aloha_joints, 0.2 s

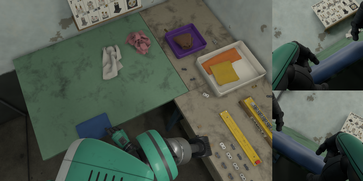R joints -12 51 -62 118 -99 -53 124, 283 -71 828, 71 31 -63, 63 14 77, 28, tips 15 17 124, 15 77 126, 6 44 75, -10 40 66, -21 39 60. L joints -2 51 -75 118 -94 -60 120, 282 60 828, 71 -30 -64, -63 14 -77, 29, tips 14 -17 124, 15 -77 126, 6 -43 74, -10 -41 66, -22 -40 59. Torso joints 311. Base. Camera -13 -105 2042, 35 -17 -92, -44 -90 0
[-0.030, 0.891, -1.304, 2.052, -1.633, -1.048, 2.102, 0.30, 0.014, -0.017, 0.124, 0.015, -0.077, 0.126, 0.006, -0.043, 0.074, -0.010, -0.041, 0.066, -0.022, -0.040, 0.059, -0.215, 0.883, -1.089, 2.057, -1.735, -0.929, 2.165, 0.30, 0.015, 0.017, 0.124, 0.015, 0.077, 0.126, 0.006, 0.044, 0.075, -0.010, 0.040, 0.066, -0.021, 0.039, 0.060, 0.311, 0.000, 0.000, 0.000]

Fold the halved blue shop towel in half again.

[-0.011, 0.877, -1.289, 2.043, -1.606, -1.024, 2.092, 0.30, 0.015, -0.017, 0.124, 0.015, -0.077, 0.126, 0.006, -0.043, 0.074, -0.010, -0.041, 0.066, -0.021, -0.040, 0.059, -0.196, 0.867, -1.076, 2.049, -1.710, -0.904, 2.151, 0.30, 0.016, 0.018, 0.124, 0.015, 0.077, 0.126, 0.006, 0.043, 0.074, -0.010, 0.040, 0.066, -0.021, 0.039, 0.060, 0.311, 0.000, 0.000, 0.000]
